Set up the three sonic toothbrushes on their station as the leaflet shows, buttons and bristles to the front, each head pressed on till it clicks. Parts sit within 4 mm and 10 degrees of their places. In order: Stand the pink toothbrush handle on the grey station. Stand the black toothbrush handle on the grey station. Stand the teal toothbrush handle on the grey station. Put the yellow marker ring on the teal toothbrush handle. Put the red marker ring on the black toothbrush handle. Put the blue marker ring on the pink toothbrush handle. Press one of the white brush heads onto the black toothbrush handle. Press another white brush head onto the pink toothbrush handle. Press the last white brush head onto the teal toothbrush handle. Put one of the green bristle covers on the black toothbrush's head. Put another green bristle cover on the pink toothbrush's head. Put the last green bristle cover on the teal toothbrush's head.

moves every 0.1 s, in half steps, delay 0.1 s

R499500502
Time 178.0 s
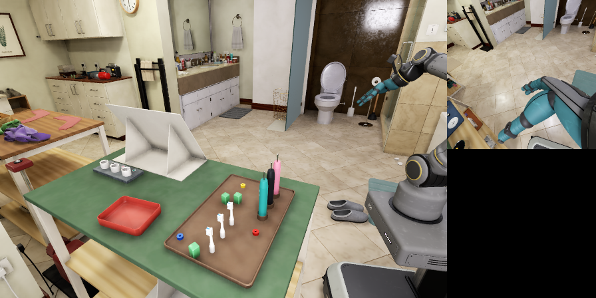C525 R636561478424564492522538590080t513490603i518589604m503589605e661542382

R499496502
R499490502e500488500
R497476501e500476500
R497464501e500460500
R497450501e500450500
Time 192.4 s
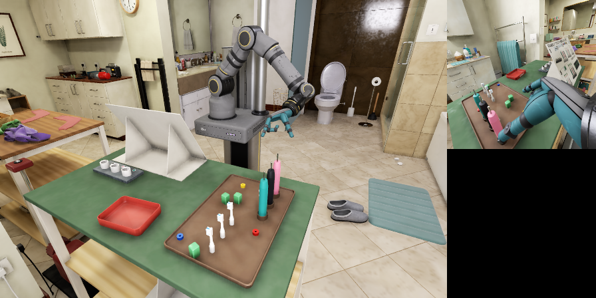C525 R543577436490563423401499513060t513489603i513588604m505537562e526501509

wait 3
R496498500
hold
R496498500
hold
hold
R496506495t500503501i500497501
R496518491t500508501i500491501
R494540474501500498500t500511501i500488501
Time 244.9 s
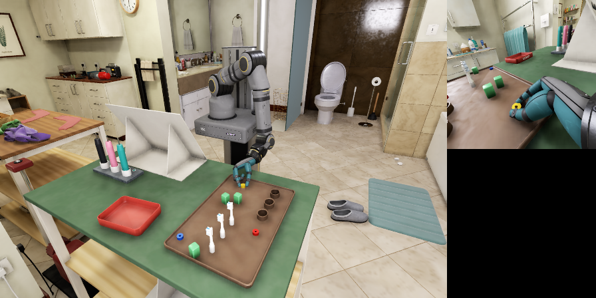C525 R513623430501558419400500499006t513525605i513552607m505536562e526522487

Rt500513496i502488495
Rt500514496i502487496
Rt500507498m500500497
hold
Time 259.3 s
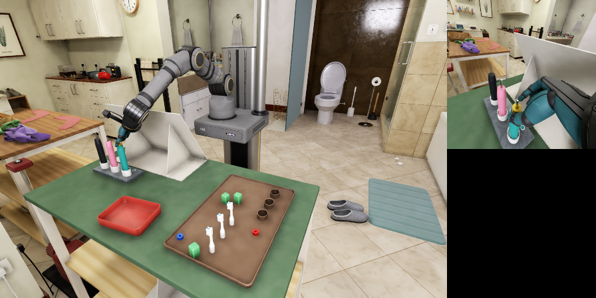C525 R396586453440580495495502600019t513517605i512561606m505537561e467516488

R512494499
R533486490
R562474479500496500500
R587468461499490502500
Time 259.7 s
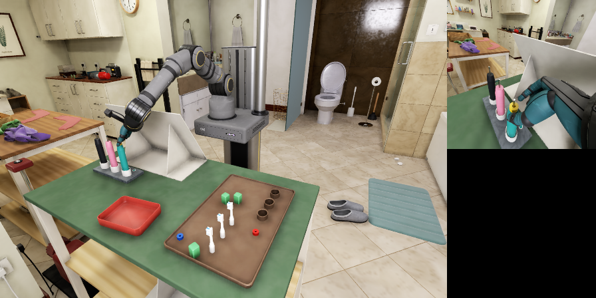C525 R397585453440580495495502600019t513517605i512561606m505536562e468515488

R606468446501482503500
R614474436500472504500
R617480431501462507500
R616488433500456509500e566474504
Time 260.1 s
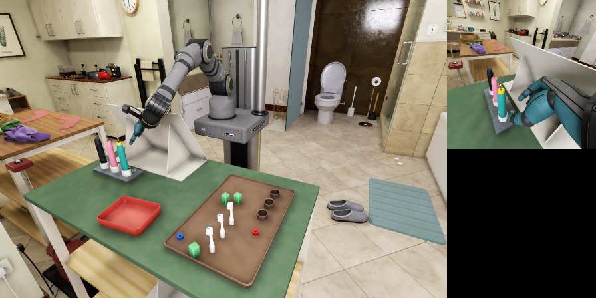C525 R415580443440579488483502599018t513517605i512561606m505536562e475510488

R612496435498452508500
R609502436498452508500
R607508440495452509500
R606512442495452509500
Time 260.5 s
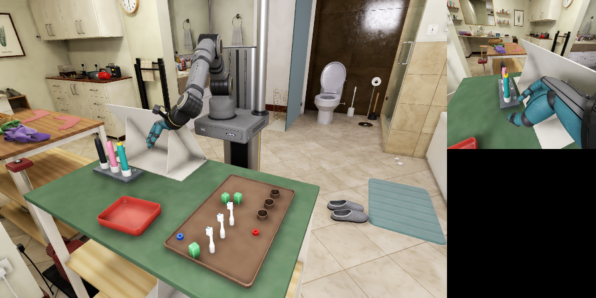C525 R434579432441576472458501591018t513517605i512561606m505536562e485506489

R606518443494450506500
R605520445494450506500
R604524447494450506500
R602526450494450506500
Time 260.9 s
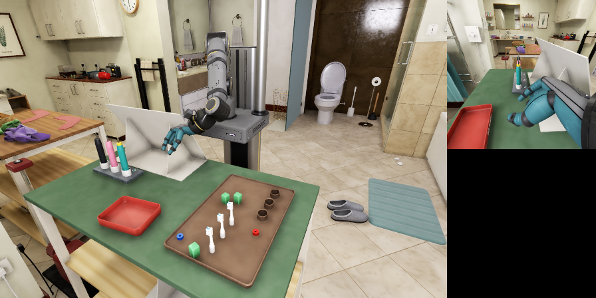C525 R452582422448572454434501575018t513517605i512561606m505536562e492505489

R601530452495450504500
R598530453495450504500
R594534455495450504500
R592536456494450503500
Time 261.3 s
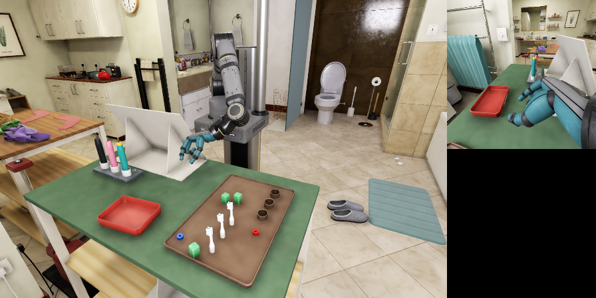C525 R469587413461569439416500554018t513517605i512561606m505536562e498506489

R591538458495450502500
R591540458495450502500e536518492
R588542459495450502500
R586546458493450501500
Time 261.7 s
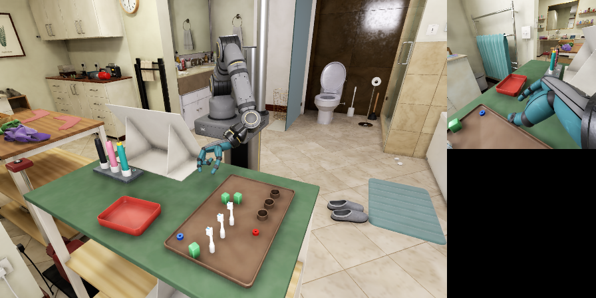C525 R485593405479567429404500529018t513517605i512561606m505536562e503509487

R584548459493450501500
R585554455494450499500
R588560450494450499500
R585568444494456499500
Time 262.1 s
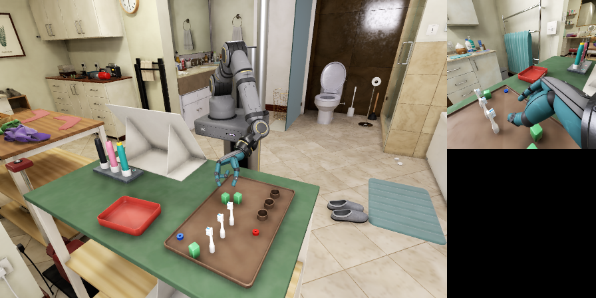C525 R500601398499564423400500501018t513517605i512561606m505536562e509514485

R580574436496462500500
R563572434496474500500
R542562439498484499500
R522544451498492499500
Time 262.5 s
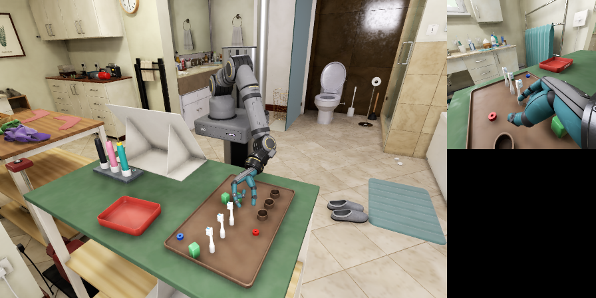C525 R513613388515562423402500481018t513517605i512561606m505536562e513526479

R508526468
R501512482
hold
R497500496
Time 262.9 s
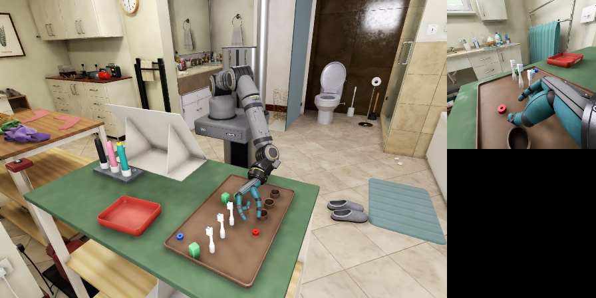C525 R515618382517562423402500479018t513517605i512561606m505536562e513535476

hold
hold
hold
R499502493500498500500
R502508483
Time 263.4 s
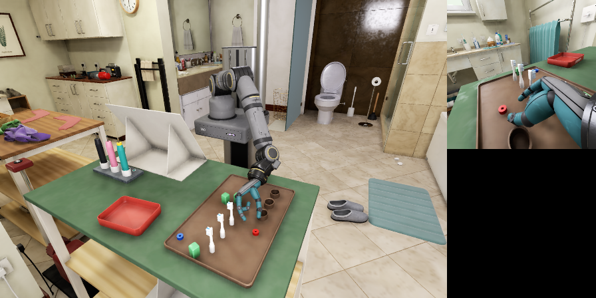C525 R515618382517562423402500479018t513517605i512561606m505536562e513535476

R507516463498498499500
R510522451
R509522455
R504516468
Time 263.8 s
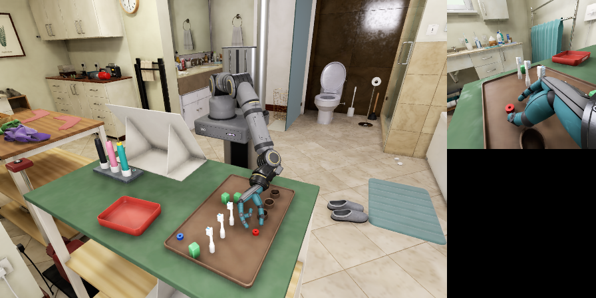C525 R517621376517562423402500478018t513517605i512561606m505536562e513541475

hold
R501502494
hold
hold
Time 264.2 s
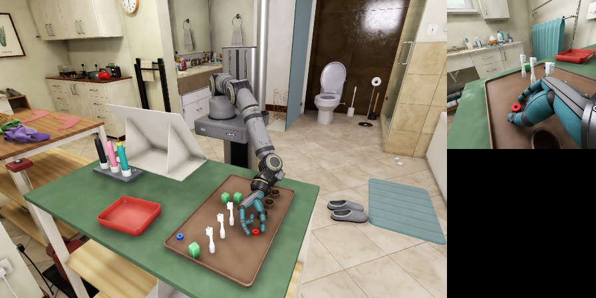C525 R517622373517561423402500478018t513517605i512561606m505536562e513547474

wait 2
R497502501t500506500i500493500
hold
R498504499t500506500i501492500
Rt500506499i501492499
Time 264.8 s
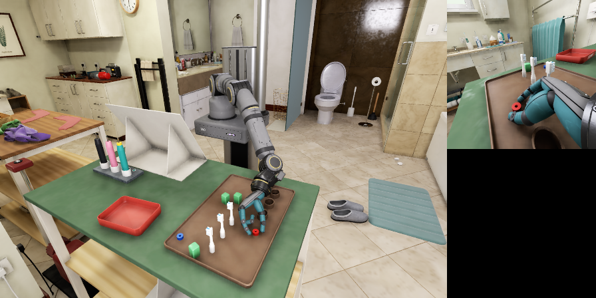C525 R517623373518561423403500478013t513521605i513557606m505537562e513548474

R500502500i501492499
Rt499505500i500493500
Rt499502499i500497499
Rt500506498i501494497m500500499
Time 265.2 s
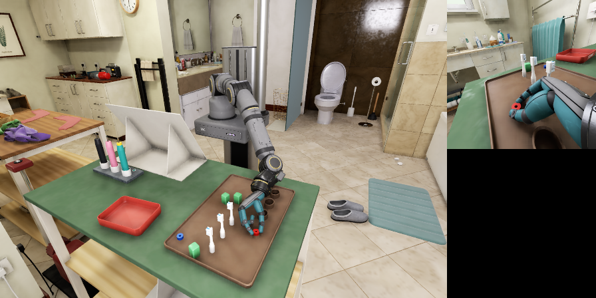C525 R517623373518561423403500478006t514524605i513551606m505537562e513548474

Rt500511496i501490495m500500497
hold
Ri501490497m500500497
Rm500500497
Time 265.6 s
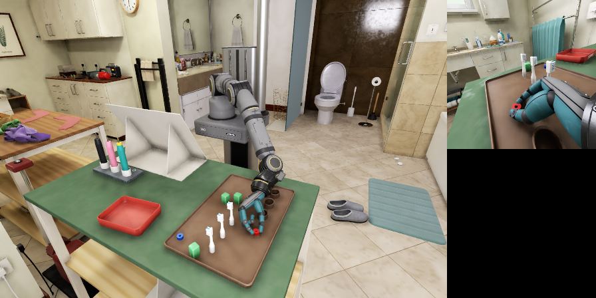C525 R517623373518561423403500478005t514525604i513550605m505537560e513548474

hold
R497498501
R499490502m500500497
R499476506
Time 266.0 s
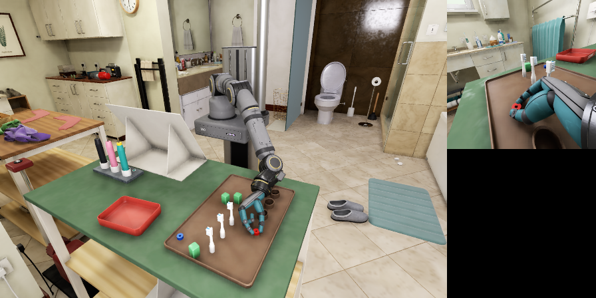C525 R517623373518561423403500478005t514525604i513550605m505537557e513548474

R503446520500502500500t500507499i501493498
R504418534500504500500t501504500i501496499m500501498
R500392550500510500500t501504499m500500499
R491378563500516500500t501506498i501495498
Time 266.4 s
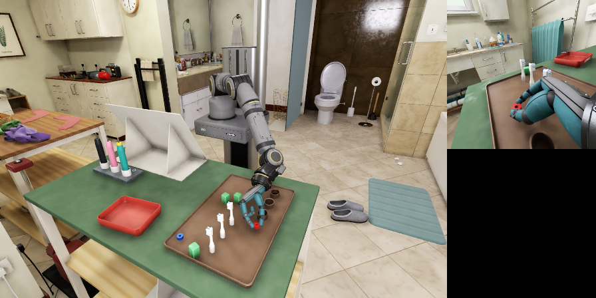C525 R518616375517561423402500478006t513525605i513550605m505537555e513540475

R475374571500524500500t501507498i501493498
R462376575500530500500t501508498i501492497e490388552
R449382574500538500500t500509498i501491497m500500499
R437388575500544500500i501490496
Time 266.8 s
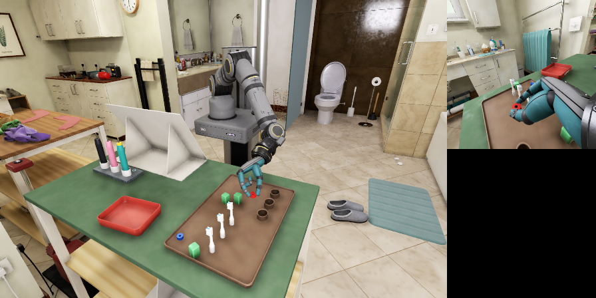C525 R515597386509561421401500489006t513525604i513550605m505537554e511520482

R424396573500548500500t501511497m500501499
R414404572500548500500
R403412570500548500500
R397420569500550500500
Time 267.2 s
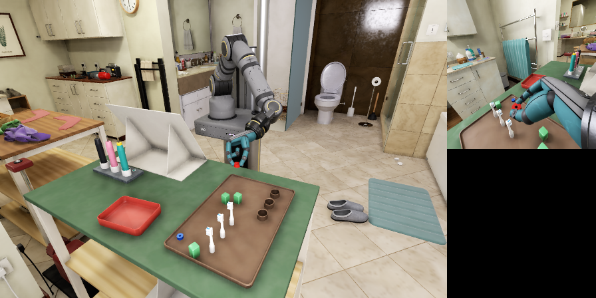C525 R504579397490560421401500513006t513525604i513550605m505538553e508507490

R389430567500550500500
R383438566500550500500
R376446565502548501500
R373452563502548501500
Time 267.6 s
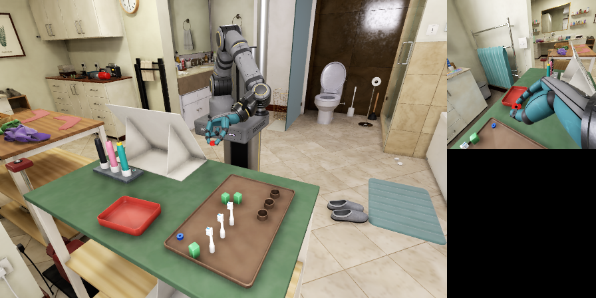C525 R489568407472560425407501536006t513525604i513550605m505538553e503499497

R371458562502548501500
R368464560500548500500
R368472560500546500500t501509498i501492498
R366478559500546500500t501508498i501493498
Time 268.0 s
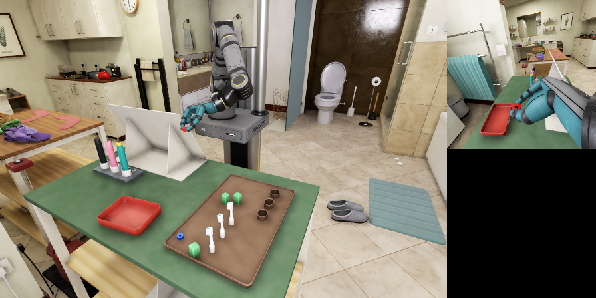C525 R465560419451560437421500562006t513525604i513550605m505538553e498496501

R367484558500544500500t501504499i500497499
R365488557500544500500i501496499m500499501
R365494557500542500500m500499502
R364498558500542500500
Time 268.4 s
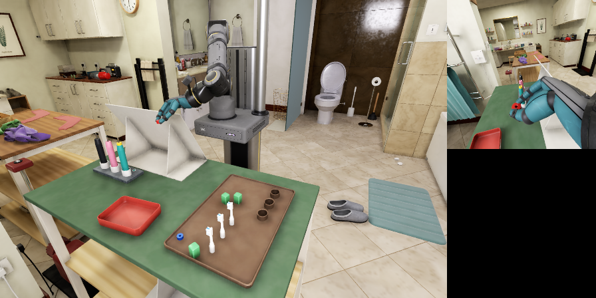C525 R443557429437560451439500579006t514525604i513551605m505538553e493495502

R364504558500542500500
R366510559500540500500e464524474
R366514559501538498500e460528469
R368518560501536498500
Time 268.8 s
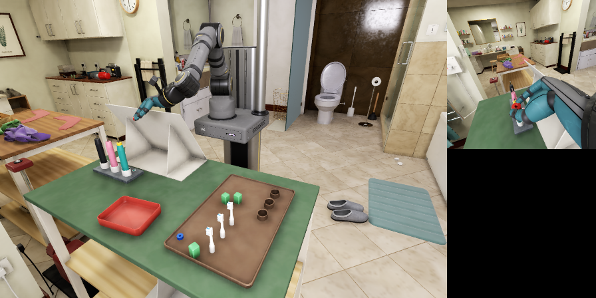C525 R421557439427561468460501592006t514525604i513551605m505537555e486498499

R368524560500532500500
R368530563500528500500
R372534565500520500500
R374540566500514500500t501505499i501494498m500500501
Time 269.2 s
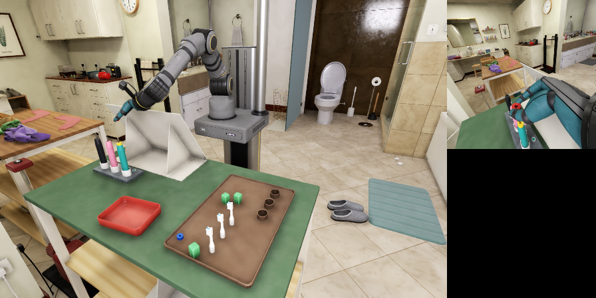C525 R402560448423561481476500597006t514525604i513551605m505537555e478503494

R378546571500508500500t501506498i501493498
R382550571t501507498i501492497m500500499
R399552566t501509497i501491497
R417550557i501490497m500500498
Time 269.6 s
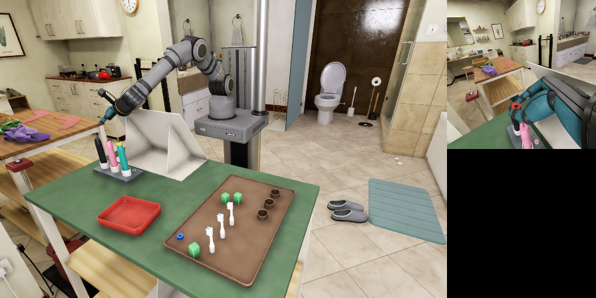C525 R379568461422561488485500599005t514526604i514551605m505537555e468509493

R442542544t501510497m500501498
R463534530
R480522516t500508498i501491497
R488514509t500505499i501495498
